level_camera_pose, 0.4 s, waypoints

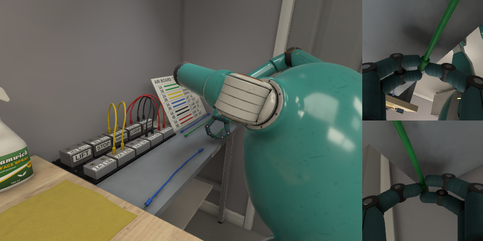R 360 386 1179, 23 86 45, -57 -26 78, 0, tips 0 -10 129, 12 11 132, -12 3 127. L 168 385 867, -29 87 -40, 96 24 -17, 3, tips 0 11 129, 12 -10 130, -12 -8 130. Base. Camera 1262, 1 33 94, 100 -3 0
R590596545523586545443474578000t500500500i500500500m500500500 L542596467471587460596524483003t500500500i500500500m500500500 B500500500

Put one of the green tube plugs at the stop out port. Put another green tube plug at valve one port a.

R587590528527588539455476586000t500511494i500486493m500497500 L527589459467589468592522467000t500489492i500510495m500505497
